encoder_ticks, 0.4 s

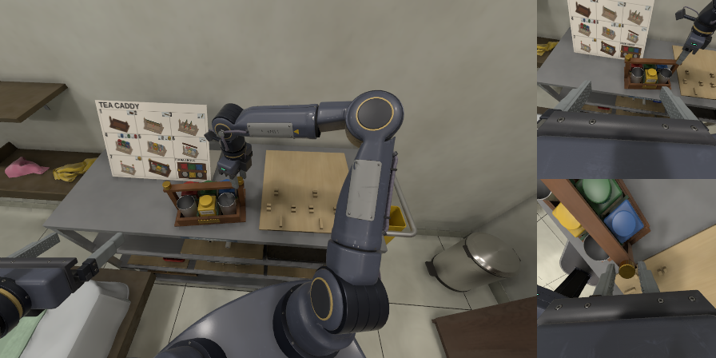R joints 17 43 52 92 129 -78 11, 480 -115 154, 1 0 -100, 63 -78 0, 35. L joints 27 -43 8 137 41 44 109, 318 213 322, 78 -33 -53, -39 -92 0, 110. Torso joints 522. Base. Camera 42 -30 690, 58 -25 -77, -39 -92 0
2236,2536,2636,3098,3512,1164,2172,35,2352,1555,2137,3606,2515,2547,3289,110,522,0,0,2048

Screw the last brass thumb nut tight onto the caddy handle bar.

2281,2585,2727,3096,3453,1114,1657,35,2351,1556,2137,3607,2516,2545,3288,110,522,0,0,2048
